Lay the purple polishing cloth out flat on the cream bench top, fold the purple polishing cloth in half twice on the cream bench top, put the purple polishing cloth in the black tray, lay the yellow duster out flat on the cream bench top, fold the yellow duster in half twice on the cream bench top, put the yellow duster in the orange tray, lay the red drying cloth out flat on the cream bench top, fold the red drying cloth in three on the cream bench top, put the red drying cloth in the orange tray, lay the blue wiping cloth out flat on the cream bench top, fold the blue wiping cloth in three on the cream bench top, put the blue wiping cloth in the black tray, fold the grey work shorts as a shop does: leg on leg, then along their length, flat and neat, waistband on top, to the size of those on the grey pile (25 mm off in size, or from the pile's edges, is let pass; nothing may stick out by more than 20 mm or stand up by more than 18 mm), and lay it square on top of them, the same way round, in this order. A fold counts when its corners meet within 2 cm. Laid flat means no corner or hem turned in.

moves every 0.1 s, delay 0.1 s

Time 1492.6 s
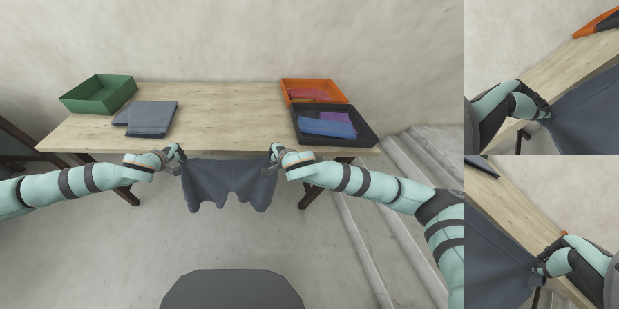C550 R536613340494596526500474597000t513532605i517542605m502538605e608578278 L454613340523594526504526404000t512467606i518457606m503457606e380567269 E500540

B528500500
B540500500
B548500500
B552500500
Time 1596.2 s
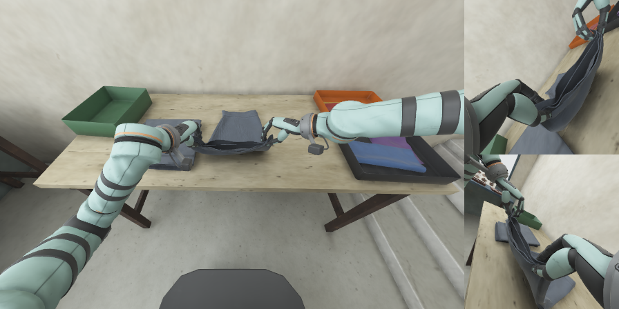C551 R526584332459591504435468568000t512532604i516545605m504545605e610517274 L474584332512594532468534412000t513468604i516455605m503455605e411601271 E500540

B446491500
B450492500
B459494500
B472495500
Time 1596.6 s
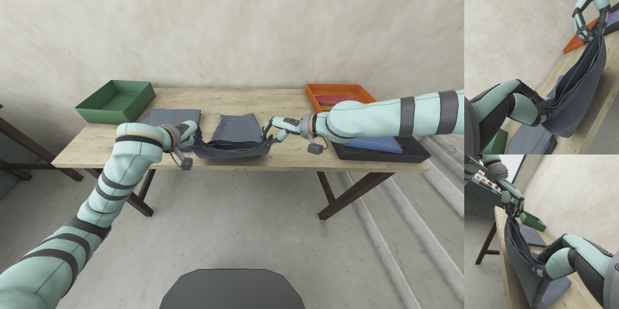C550 R525584334459591505435467568000t512532604i516545605m504545605e609517278 L474584333512594533468535412000t513468604i516455605m503455605e411602274 E500540

B486497500
hold
hold
hold
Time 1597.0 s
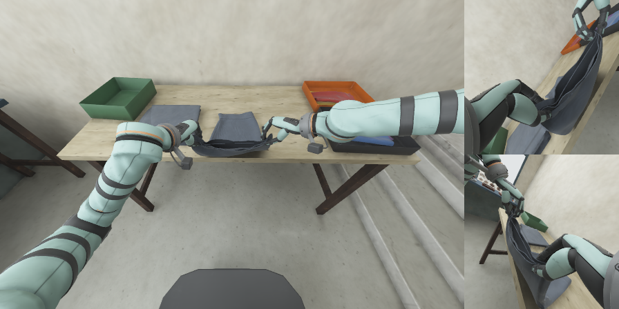C550 R525584334459591505435467568000t512532604i516545605m504545605e609517278 L473584333512594533468535412000t513468604i516455605m503455605e411601274 E500540

hold
hold
hold
hold
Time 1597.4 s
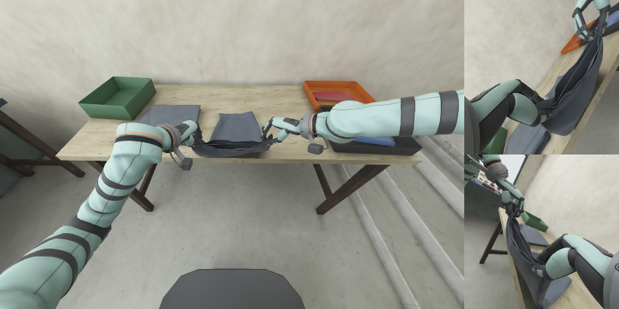C550 R525584333459591505435467568000t512532604i516545605m504545605e609517277 L474584333512594533468535412000t513468604i516455605m503455605e411601274 E500540

hold
hold
R498500496499500499500 L499500502
R496500494498500498500 L498500505
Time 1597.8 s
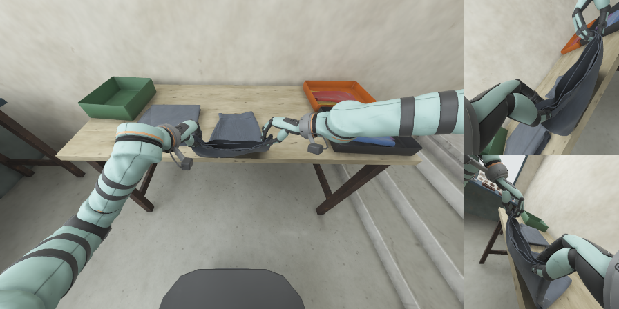C550 R525584333459591505435467568000t512532604i516545605m504545605e609517277 L474584333512594533468535412000t513468604i516455605m503455605e411601273 E500540

R496500493498499498500 L497500506
R497500494498499498500 L497500506
R498500496
hold
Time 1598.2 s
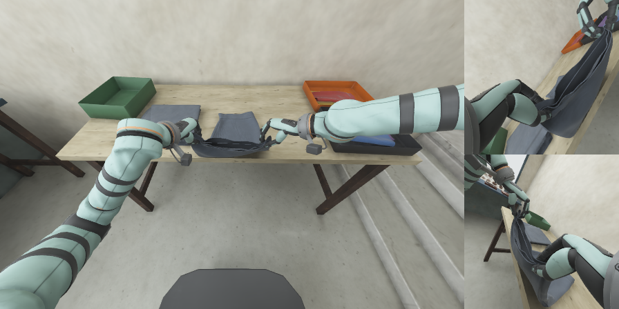C550 R524584331462592502433471569000t512532604i516545605m504545605e607514277 L473584336512594532468535412000t513468604i516455605m503455605e411601274 E500540

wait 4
L500500499
hold
hold
B499500500
B491503500
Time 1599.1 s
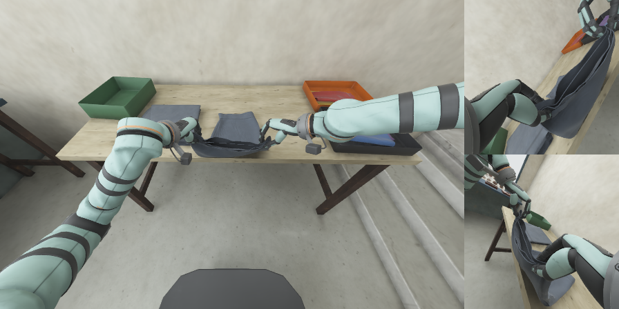C550 R524584331462592501433471569000t512532604i516545605m504545605e606513277 L473584336512594533468535412000t513468604i516455605m503455605e411601274 E500540

B479507500
B471509500
B474508500
B486505500
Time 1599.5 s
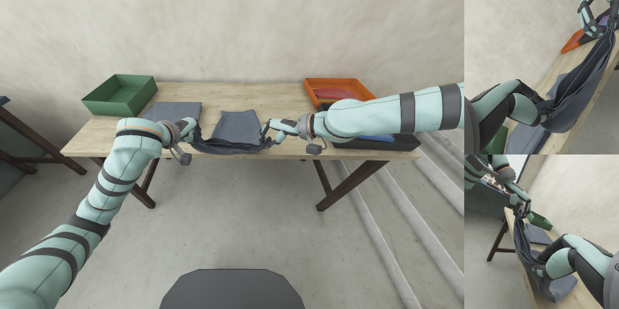C551 R524584330462592501433471569000t512532604i516545605m504545605e606513276 L473584335512594532468535412000t513468604i516455605m503455605e411600273 E500540

hold
hold
hold
R500499495
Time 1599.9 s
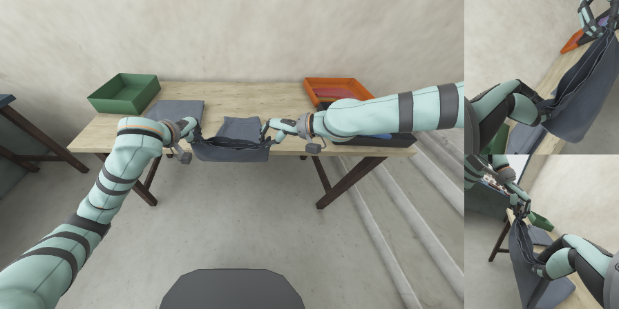C551 R524584331462592501433472569000t512532604i516545605m504545605e606513277 L473584336512594532468534412000t513468604i516455605m503455605e411600274 E500540

hold
hold
hold
L500501501
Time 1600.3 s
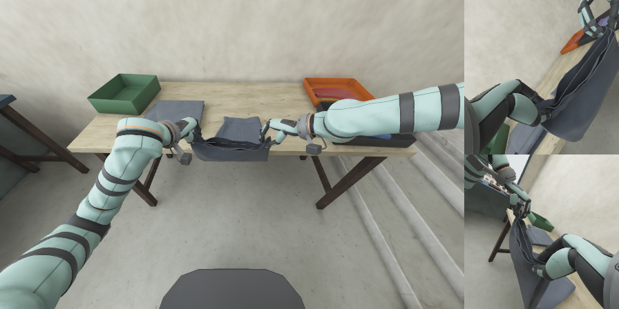C550 R524584331462592502433471569000t512532604i516545605m504545605e606513278 L473584336512594533468535412000t513468604i516455605m503455605e411601275 E500540

hold
L500500498
hold
hold
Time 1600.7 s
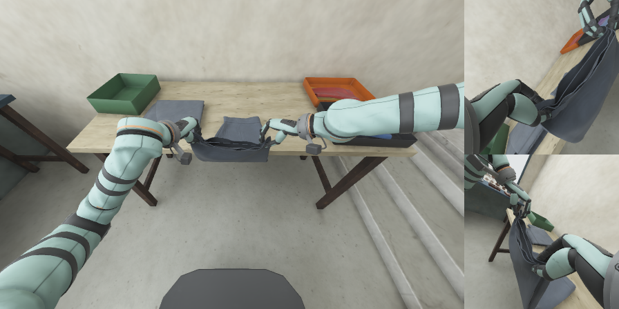C550 R524584331462592501433471569000t512532604i516545605m504545605e606513277 L473584336512594533468535412000t513468604i516455605m503455605e411600274 E500540

hold
hold
hold
B501500500
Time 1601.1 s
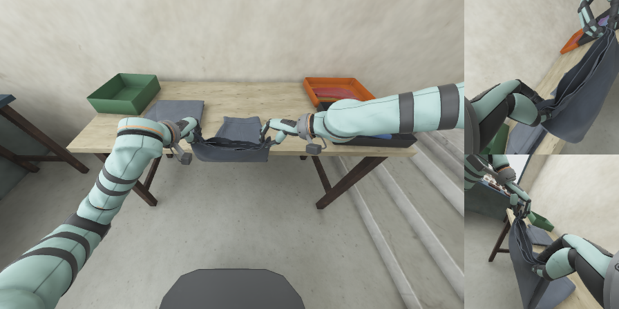C550 R524584331462592501433471569000t512532604i516545605m504545605e606513277 L473584336512594533468535412000t513468604i516455605m503455605e411601274 E500540

B509500500
B522501500
B535501500
B543501500
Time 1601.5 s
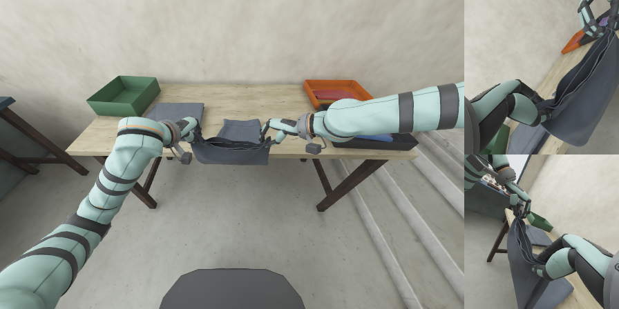C550 R524584332462592502433471569000t512532604i516545605m504545605e606514277 L473583337512594533468535412000t513468604i516455605m503455605e411601274 E500540

B545501500
B539501500
B527501501
hold
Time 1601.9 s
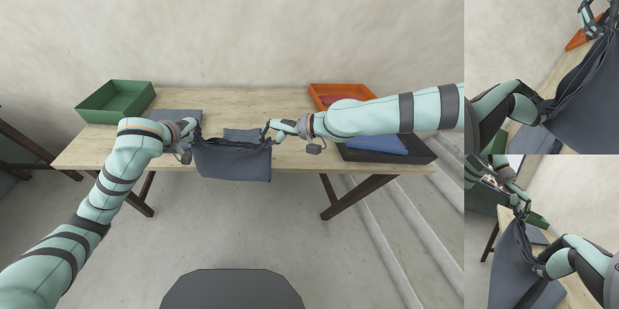C551 R524585330462592501433472569000t512532604i516545605m504545605e606513274 L473584336512594532468534412000t513468604i516455605m503455605e411600271 E500540

hold
hold
hold
hold
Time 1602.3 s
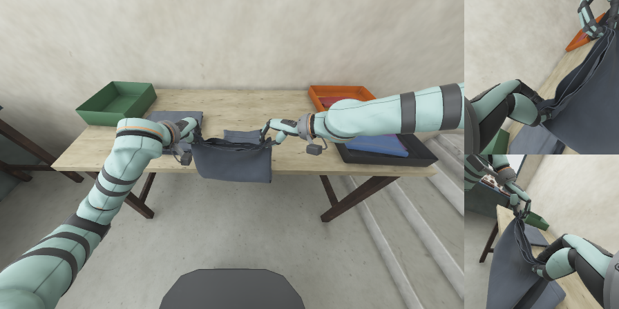C550 R524584331462592502433471568000t512532604i516545605m504545605e606513278 L473583336512594533468535412000t513468604i516455605m503455605e411601275 E500540

hold
hold
hold
hold
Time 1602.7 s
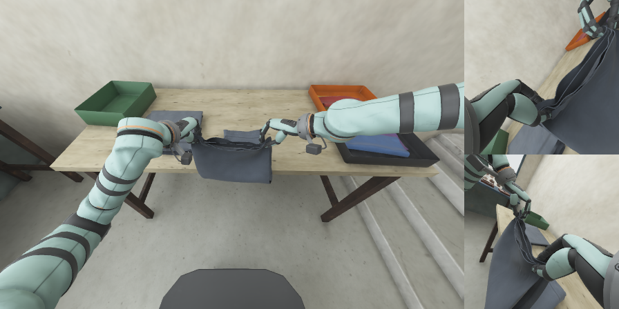C550 R524584331462592501433471569000t512532604i516545605m504545605e606513277 L473584336512594533468535412000t513468604i516455605m503455605e411601274 E500540

hold
hold
hold
R500502503499501498500 L500502502498499501500
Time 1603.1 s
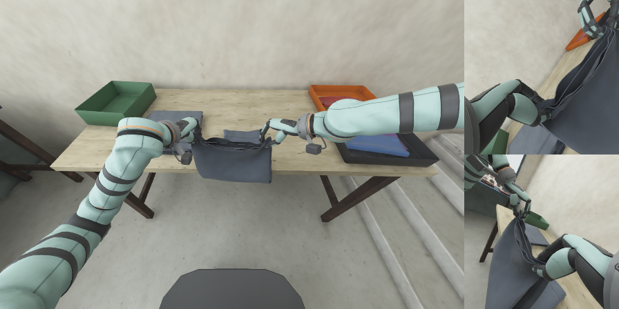C550 R524584331462592501433471569000t512532604i516545605m504545605e606513277 L473584336512594532468535412000t513468604i516455605m503455605e411601274 E500540

R500504509497503495500 L500505506495499502500
R500507516495504492500 L500509510491498503500
R500509521494505490500 L500511513489497504500
R501510523494507489500 L500511515488497504500
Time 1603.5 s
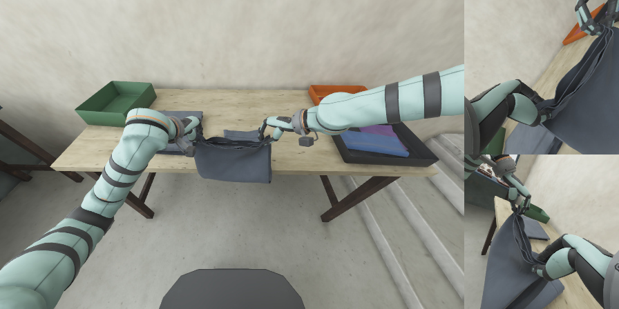C550 R524587336470595497434481573000t512532604i516545605m504545605e600509281 L473587340508597523469524408000t513468604i516455605m503455605e413599278 E500540

R501510522494507489500 L500512514488497504500
R500510521494507489500t502517493 L500513513488497504500
R499511520494507489500 L500514513489497504500
R499514518494508491500i501488495 L500515514490498503500
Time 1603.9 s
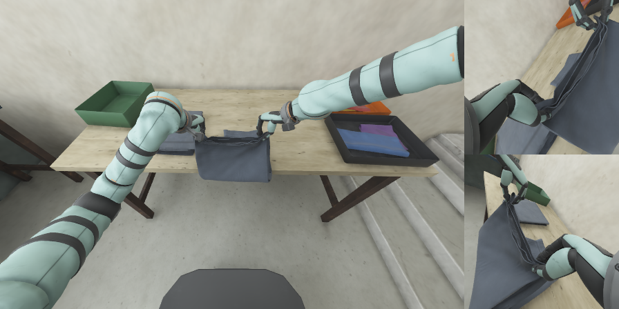C550 R525591346485598489441500580000t512532604i516545605m504545605e583504287 L473592346502600504473504404000t513468604i516456605m504455605e417594284 E500540

R499516517495508491500 L499517514491498503500
R499518517495509491500 L499517513492497503500
R499518516495509492500 L500516513492497502500
R499518516495509492500e476517512 L500517514491497502500
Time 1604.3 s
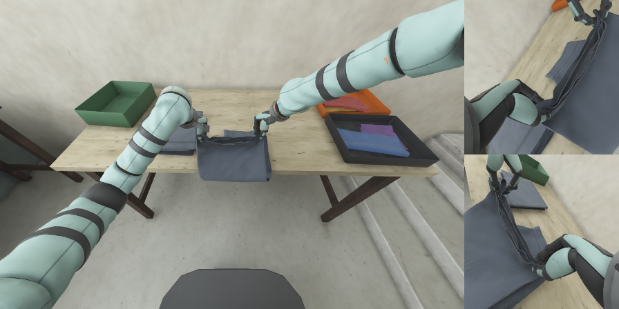C550 R525599354496598481452515587000t513532604i518545605m504544605e568506293 L473600352497599489476489403000t513468604i516456605m504455605e422590288 E500540

R500519516495509492500 L500517514491497502500
R500520516496507493500e482524512 L500518513493498502500
R500520516496506494500 L499519512494498502500
R500520514496507494500e488530511 L499519511494498502500
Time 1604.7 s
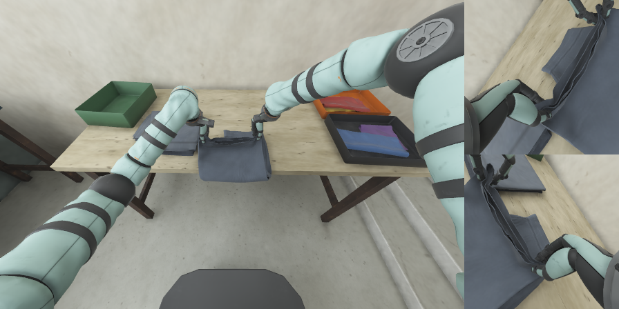C550 R524607362504596473465526590000t513532604i518544605m504544605e559515298 L473608358495597476481476405000t513468604i516456605m504455605e427587291 E500540

R500519513496506494500 L499519510494498502500
R500516510497505496500 L500515509495499501500
R500511506498504497500e496520504 L500510507497499501500
R501506502
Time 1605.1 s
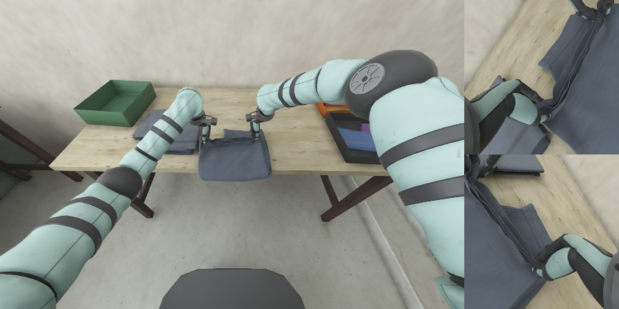C551 R524614366508594466475535591000t513532604i518544605m504544605e553526301 L473614362494594467483466407000t513468604i516456605m504455605e432584293 E500540

L500502499
hold
L499501499
hold
R500501499 L500501500
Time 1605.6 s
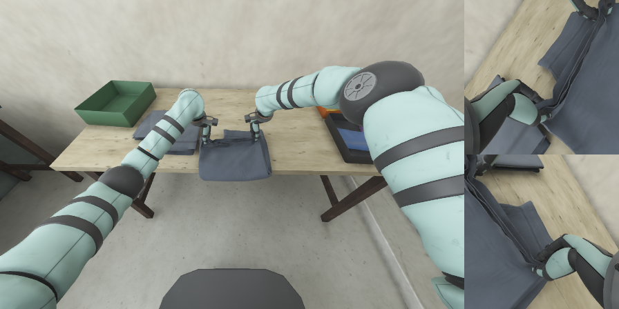C550 R524615367509594466477535591000t513532604i518544605m504544605e553530302 L473615363494594466484466407000t513468604i516456605m504455605e433583294 E500540

R501502500500500500500 L500503501499501500500
R501504500499501500500 L500505502
R500506500e501511502 L499506503499500500500
R499507501499501499500 L499507504499500501500
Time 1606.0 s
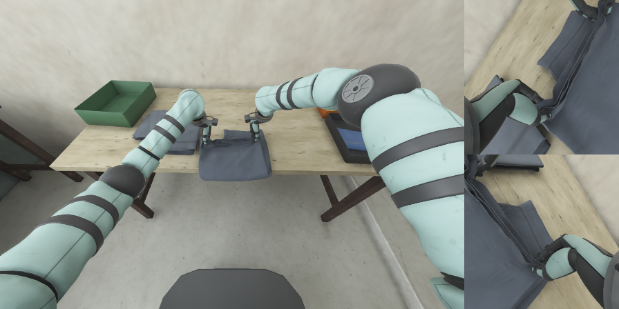C550 R524616367508593465478536591000t513532604i518544605m504544605e553531303 L473616363494594465483465408000t513468604i516456605m504455605e434583295 E500540

R500507501499502499500 L499508504499500501500
R500508501m500494497e502514502 L500509504499500500500
R500507502 L500507504m500506497
R501505502500500500500 L500506503
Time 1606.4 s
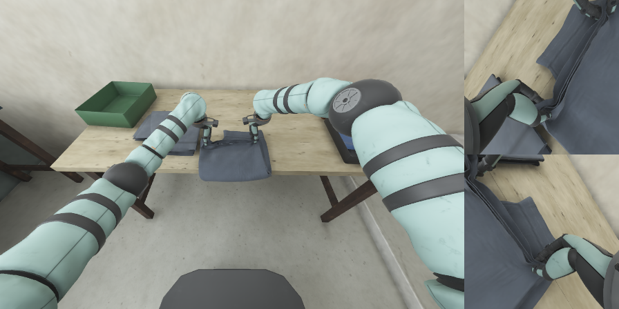C550 R524619369509593463480538590000t513532604i518544605m503544605e553537304 L472620366494593463483463409000t513468604i516456605m504456605e437581296 E500540

R501504500i499488495 L500505502
R500503500 L500504501
Rt502518493 Lt502482493
R501502499 L500500498
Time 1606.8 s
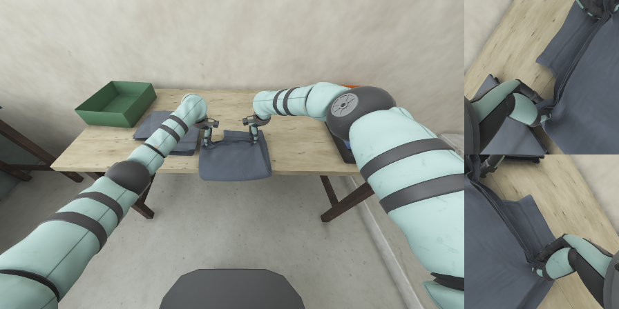C550 R524620369509593463480538590000t513532604i518544605m503544605e553539304 L473622367494593463483463409000t513468604i516456605m503456605e438580296 E500540

R500501499
Li500513494m501506497
hold
hold
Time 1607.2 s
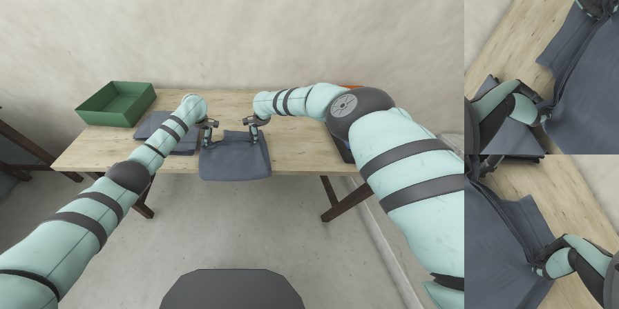C550 R524621369509593463480538590000t513532604i519544605m503544605e553539304 L473622367494593464483463409000t512468604i515456605m503456605e438580296 E500540

L499500499
R501501500503499501500t501514494i498491496m501497498 L499500501503500499500t502486494i503510496m500503498
R501501502506499501500t500502498i499503499m500506500 L500501502506500499500t501498498i503500499m500494500
R501501503508499501500t500488500i500514500m500515500 L500501502508500499500t500511500i502486500m500485500
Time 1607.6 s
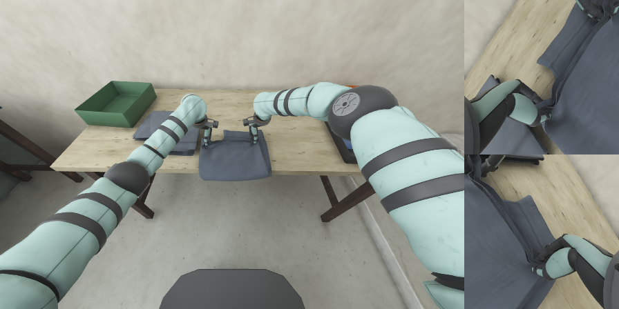C550 R524621370508594466479535591000t513532604i518545605m503545605e554539304 L472622368494594466483466407001t513469604i516455605m503456605e437581296 E500540

R501501503508498502500t500484501i500517501m500516501e509496500 L500501503508500499500t500515500i501483500m500484500
R501501503508498502500t499483501i500515500m500513500 L500501503508500499500t500515501i501484500m500487500
R501501503508498502500t499492500i500507500m500506500 L500501503508500498500t500508500i501492500
R500500502508498502500t500498500i500502500m500502500e506497500 L500501503508500498500t500503500i500498500m500498500
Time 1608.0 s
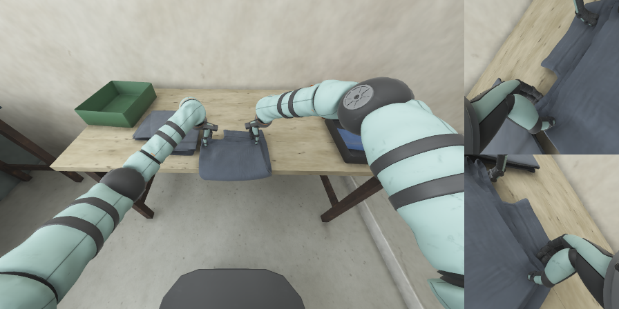C550 R524621372506597478476523594033t513516604i518562605m503562605e556536303 L472622370496597478483478404032t513483604i518438605m503439605e434584294 E500540

R500500502507499502500 L500500503508500499500
R501501502507499502500i500499500 L500501503507500499500
R500501503508498502500 L500501504507500498500
R500500505507497502500e506502500 L499500507507500498500
